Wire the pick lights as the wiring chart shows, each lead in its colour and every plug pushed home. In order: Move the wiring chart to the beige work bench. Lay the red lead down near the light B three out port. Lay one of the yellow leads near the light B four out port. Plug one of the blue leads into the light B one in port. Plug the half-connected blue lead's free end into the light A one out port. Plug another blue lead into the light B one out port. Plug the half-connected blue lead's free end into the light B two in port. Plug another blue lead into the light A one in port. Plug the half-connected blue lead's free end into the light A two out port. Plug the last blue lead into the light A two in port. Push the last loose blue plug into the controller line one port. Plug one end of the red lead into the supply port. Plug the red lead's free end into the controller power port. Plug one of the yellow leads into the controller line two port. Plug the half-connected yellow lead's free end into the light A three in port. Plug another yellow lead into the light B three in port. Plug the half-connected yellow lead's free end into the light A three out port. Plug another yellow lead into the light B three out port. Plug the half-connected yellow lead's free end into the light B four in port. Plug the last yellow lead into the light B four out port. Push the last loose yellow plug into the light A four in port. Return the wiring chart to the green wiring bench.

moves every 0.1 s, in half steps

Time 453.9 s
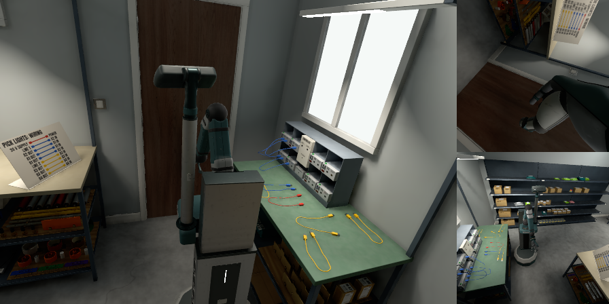C525 R464692618527551581404510526021t515522625i515572626m507543574e495582530

R502500501 B500500457
B500500451
B500500445
B500500440
R502500501 B500500435
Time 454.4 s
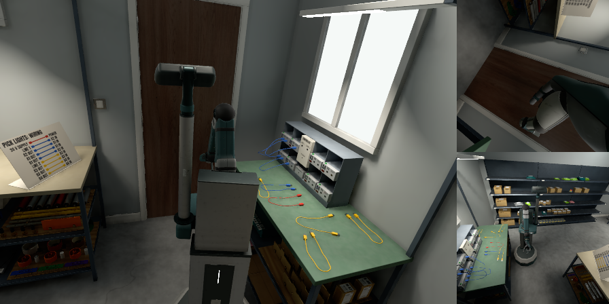C525 R492692625543551574411510545021t515522625i515572626m507543574e504582532

B500500430
B500500426
B500500423
B500500421
R502500498 B500500419
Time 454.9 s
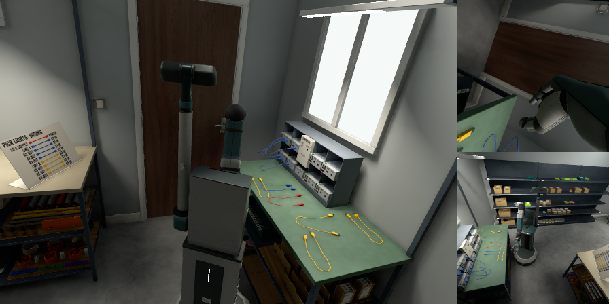C525 R533692625563551559428510568021t515522625i515572626m507543574e517582533

B500500417
B500500417
B500500417
B500500418
B500500419
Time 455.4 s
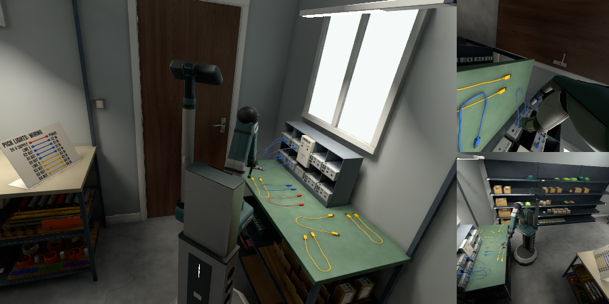C525 R575692612578551536453510588021t515522625i515572626m507543574e531582529

B500500421
B500500424
B500500428
B500500432
R500500500 B500500437
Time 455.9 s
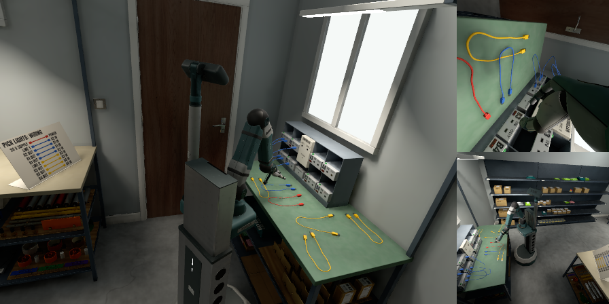C525 R604692592585551515476510597021t515522625i515572626m507543574e542582522

B500500442
B500500447
B500500453
R500498500 B500500460
B500500467
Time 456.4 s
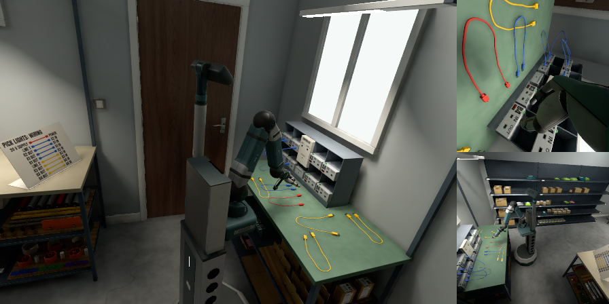C525 R624692571586551498496510599021t515522625i515572626m507543574e548582515

R500500500 B500500474
B500500481
R499500501 B500500489
B502500496
B510500500
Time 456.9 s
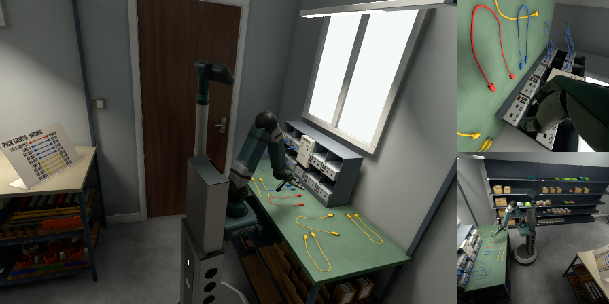C525 R628692566586551494501510599021t515522625i515572626m507543574e550582513

B521500500
B526500500
B520500500
hold
hold
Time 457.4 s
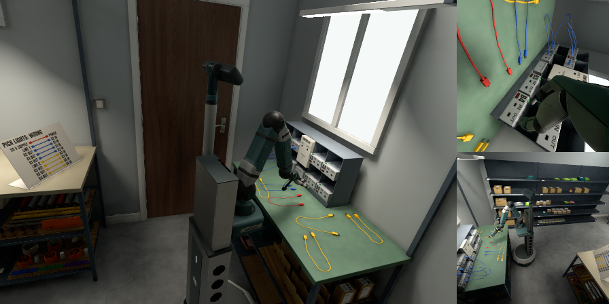C525 R637692570586551494501510599021t515522625i515572626m507543574e559582517

hold
hold
hold
hold
R488506532500492500500
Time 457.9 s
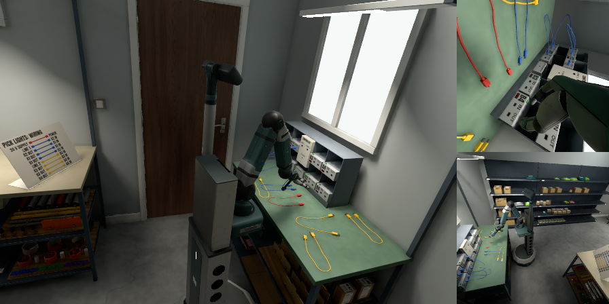C525 R636692570586551494501510599021t515522625i515572626m507543574e559582517

R477512567500484500500
R469516586500480500500
R462518597500478500500
R459518604500478500500
R455518611502478501500
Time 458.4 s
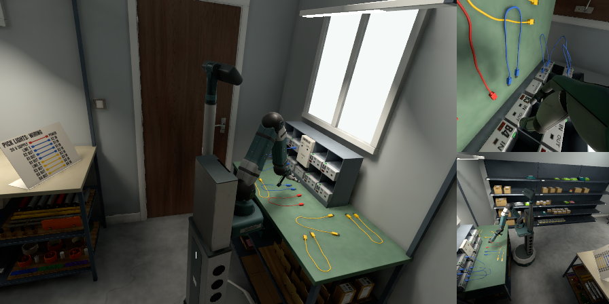C525 R627697595585551510482511598021t515522625i515572626m507543574e561587528

R452518614502478501500
R453520610500478500500
R460528600500482500500
R469536586500486500500
R482546564500490500500
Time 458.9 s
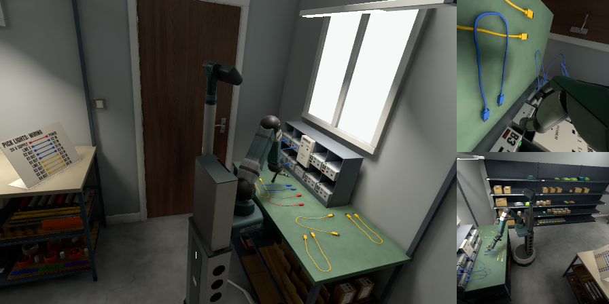C525 R618705622583551523467511594021t515522625i515572626m507543574e562595543

R493554542
R500552521503498500500
R503546508
R503530503500500500500
R502516501
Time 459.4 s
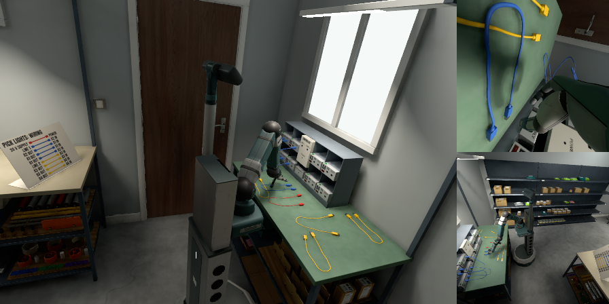C525 R619716626583551524466511593021t515522625i515572626m507543574e566605552

R500506500
hold
hold
R509508502502502501500
R517518504
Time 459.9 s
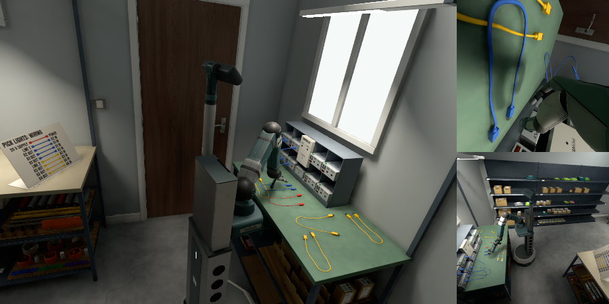C525 R620718626583551524467510594021t515522625i515572626m507543574e567606553

R526528506500504500500
R529530506500504500500
R527528505502504501500
R525526505502504501500
R517522504
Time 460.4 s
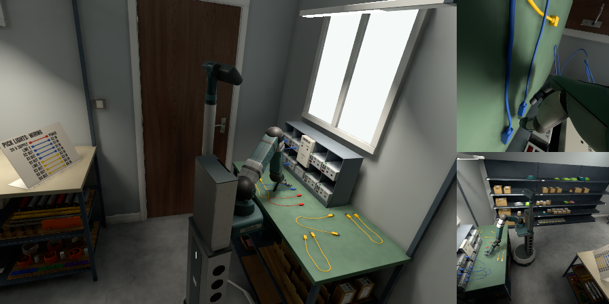C525 R628726628583552521470510595021t515522625i515572626m507543574e572613556

R510518503
R509514502501500498500
R507512501
R504506501500500500500
hold
hold
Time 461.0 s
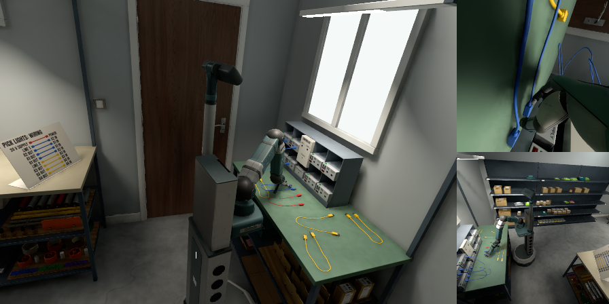C525 R629728628583551521471509595021t515522625i515571626m507543574e574617558

Rt500506500i500495500
hold
Rt500506500i500494500
R501502498t500505500i500493500
Rt500505500i501493500
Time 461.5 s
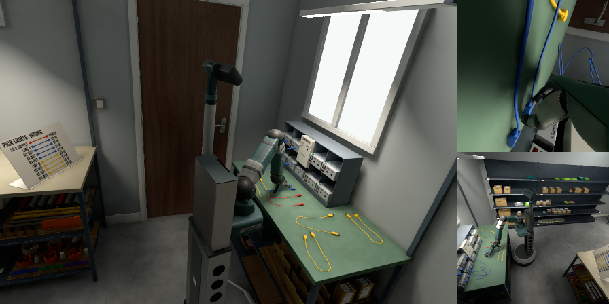C525 R629729628583551521471509595010t515529625i515566626m507543574e574617558

Rt500505500i501492500
Rt500505500i501492499
Rt500505500i501491499
Rt500504499i501493498
Rt501512496i502485495m500500498
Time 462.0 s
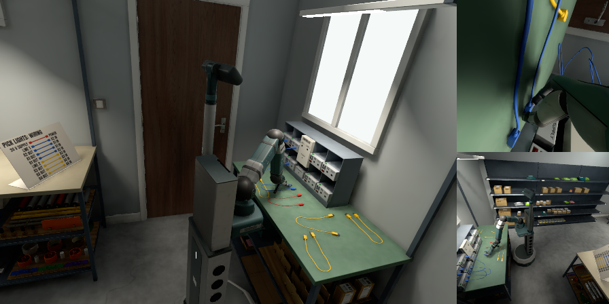C525 R629729628584551521471509595004t515533625i515560626m507543574e574617558

Rt502521492i504477491m500500497
Rt503524490i505476489m500500497
Rt503524490i505475489m500500497
Rm500500497
Rt503523491m500500497
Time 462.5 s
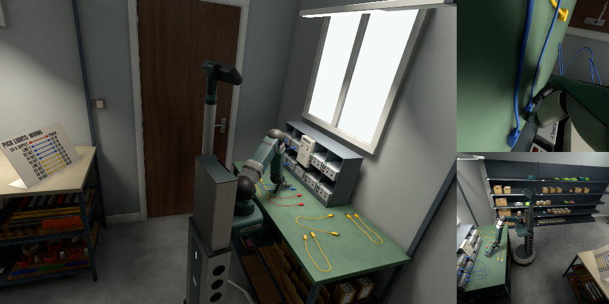C525 R629729628584551521471509595002t515534624i516559626m507544569e574617558

R498498499m500500497
R498484499
R498466499t503519493i504480492m500500497
R493454496t502512496i502487496m500500497
R487448494t502511497i502488497m500500497
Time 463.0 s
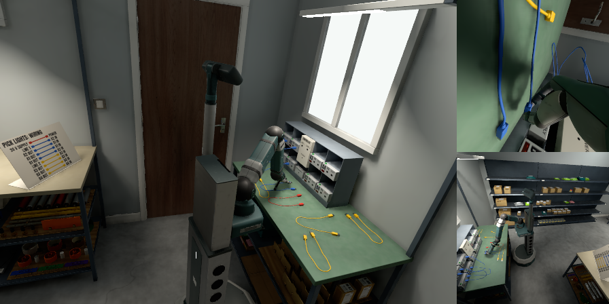C525 R628721628583551521470509595003t515534624i517559626m507544565e572612555

R481446494500498500500i500488496m500501498
R480452493500498500500
R485468495t503513496m500501499
R494484498
R498494499500500500500
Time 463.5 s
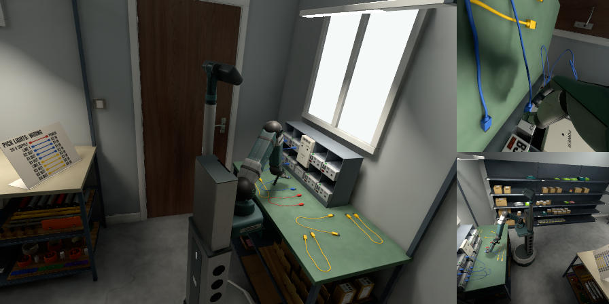C525 R624712627583551522469509595004t515533625i516559626m507545563e567604550

hold
hold
R495468509500498500500
R487432521503496500500
R482410527503496500500
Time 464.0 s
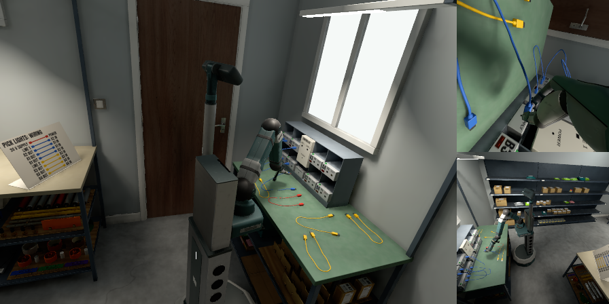C525 R622702629583551524467508594004t515533625i516559626m507545563e564600547

R483402530503496500500
R481394534503494500500
R479390534503494500500
R477388533503494500500
R477390533504494501500
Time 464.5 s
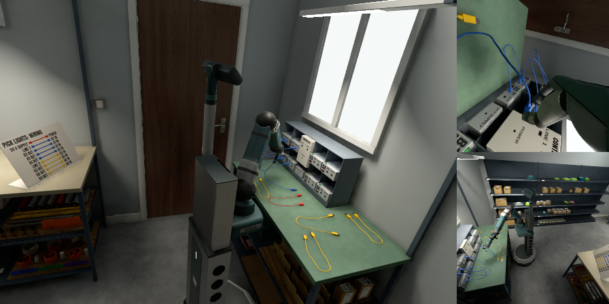C525 R617676638581550529463506593004t516533625i516559626m507545563e555589536

R482402537
R485422542503496500500
R496454554503496500500t502514496i502487496
R507486566503496500500t502513496i502489496
R517520575t502515495i502486495
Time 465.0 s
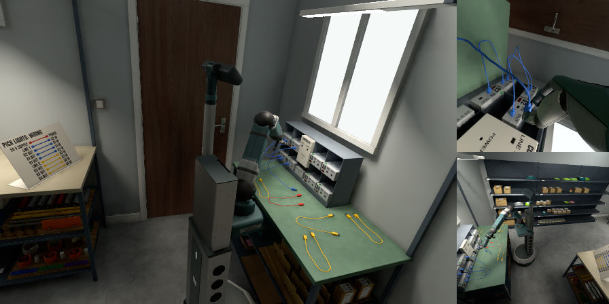C525 R616659651580550534459504591004t516533624i516559626m507545563e553589537

R523540578500498500500t502517494i503484494
R524548573t502520493i503482493
R524544568t503522492i504479492
R523538559t503524491i504477491
R521532552i504476490
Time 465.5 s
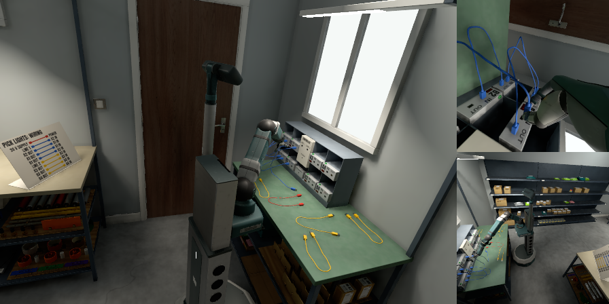C525 R623671672579550534458504591003t515534624i518559626m507545563e560603554

R516524543t504524490
R512518532
R507510519t505521492i504479492
R504506511t503514496i502486495
Rt503512496i502488496
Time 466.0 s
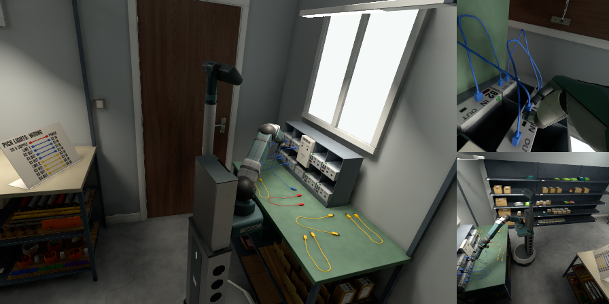C525 R626674678580550534458504591003t515534624i517559626m507545563e563612560

hold
Rt503512496i502488496
hold
hold
R500500500500500500500
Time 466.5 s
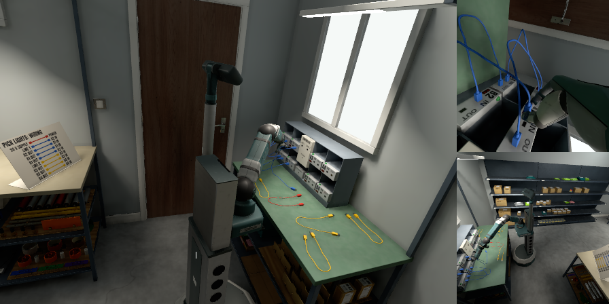C525 R626674678580550535458504591004t517533624i516559626m507545563e563612560

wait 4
R503498500
R513498506499502502500
R525496511496504505500
R528496513496504505500
R525498511496504505500
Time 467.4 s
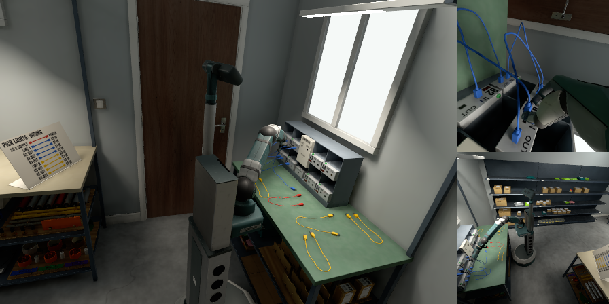C525 R630674680579552532460505592004t517533624i516559626m507545563e565616562

R518498507t501512496
R509498505
hold
hold
hold
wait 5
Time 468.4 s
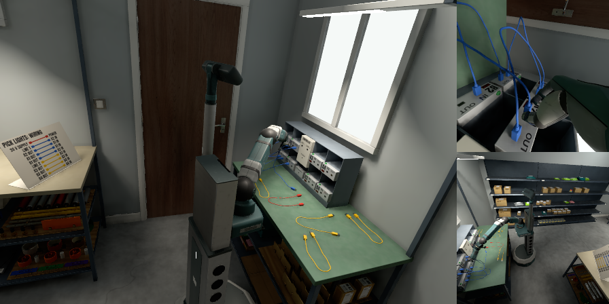C525 R632674681579554530461505592004t516533624i516559626m507545563e566618563

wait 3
R504502501
R506504505
R506502505
R505500504
R505500504
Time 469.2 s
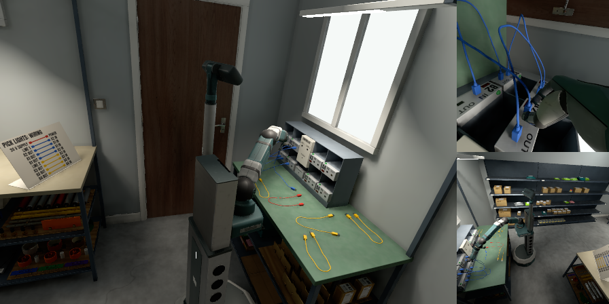C525 R634674682579554530461505592004t516533624i516559626m507545563e567620564

R505500504500500500500
R503500500
R503498497
R501496498
R502496501
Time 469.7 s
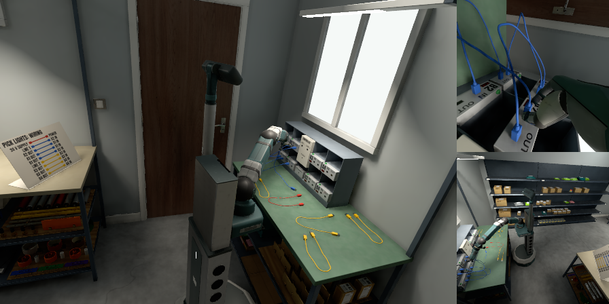C525 R634674683579553530461505592004t516533624i516559626m507545563e567621564

R502498504
R500500506
R500504503
R501504498
R504502495
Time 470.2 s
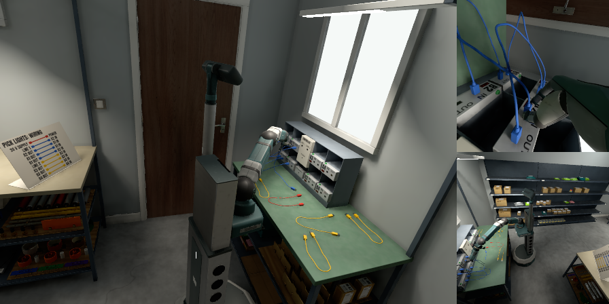C525 R634674684579554530461505592002t517535624i516558626m507545563e568622565

R504498495t500510497
R504496498
R506496500t500513496i502487495
R507498501t501516495i503484494
R508500499500502500500t501518494i503482493
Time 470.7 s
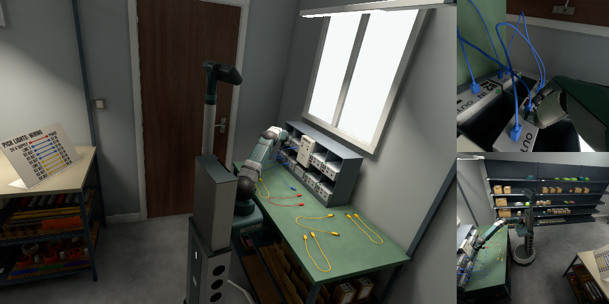C525 R635674683579553530461506592002t516535624i516558626m507545563e568622565

Rt501520493i503480492
Rt501522491i503477490
R504500501500500500500t501523491i504476490
hold
hold
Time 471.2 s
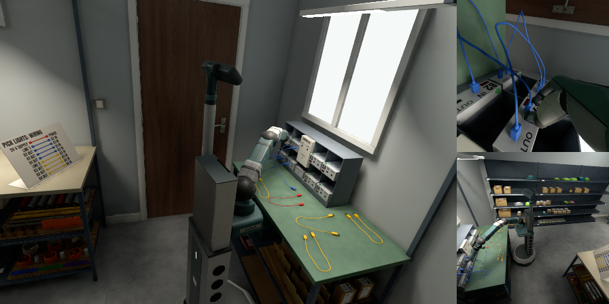C525 R635674683579554530462505592003t517534624i516559626m507545563e568622565

hold
hold
hold
hold
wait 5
Rt502533484i507466482
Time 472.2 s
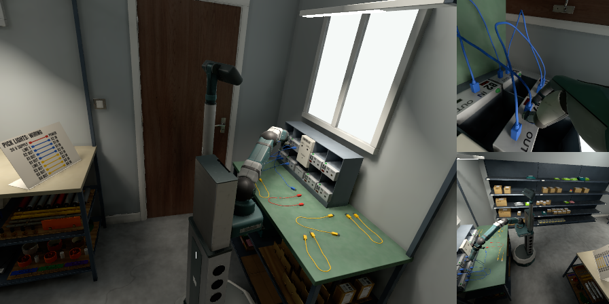C525 R635674683579554530462505592003t517534624i516559626m507545563e568622565

R504500501t503537481i508463479
R507496501t503538480i508462478
R508494499
R510496498500502500500
R511500496
